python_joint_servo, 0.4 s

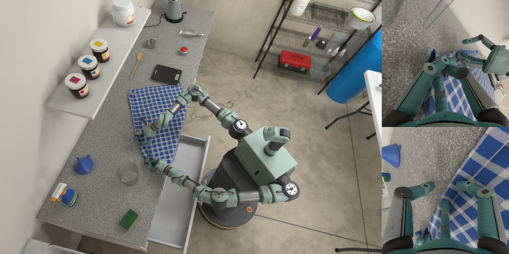R joints 94 81 -104 101 71 -55 -115, 556 -554 936, 67 -17 -72, -70 19 -69, 48, tips 0 -32 147, 28 16 146, -28 16 147. L joints 83 -22 -113 50 -28 -4 -61, 561 -397 941, 34 -89 -31, -5 -35 94, 16, tips 0 -9 140, 3 17 141, 20 -7 136. Torso joints 333. Camera 765 154 2348, -34 -38 -86, -84 53 10
right.servo_j([1.642, 1.417, -1.807, 1.759, 1.233, -0.952, -2.015])
right.gripper.move(0.048)
right.move_thumb(0.000, -0.032, 0.147)
right.move_index(0.028, 0.016, 0.146)
right.move_middle(-0.028, 0.016, 0.147)
left.servo_j([1.452, -0.378, -1.975, 0.877, -0.480, -0.069, -1.068])
left.gripper.move(0.016)
left.move_thumb(0.000, -0.009, 0.140)
left.move_index(0.003, 0.017, 0.141)
left.move_middle(0.020, -0.007, 0.136)
torso.move(0.333)

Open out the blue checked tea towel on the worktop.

right.servo_j([1.627, 1.321, -1.796, 1.594, 1.290, -0.902, -2.108])
right.gripper.move(0.049)
right.move_middle(-0.027, 0.016, 0.147)
left.gripper.move(0.046)
left.move_thumb(0.000, -0.023, 0.128)
left.move_index(-0.031, 0.017, 0.115)
left.move_middle(0.030, 0.017, 0.117)
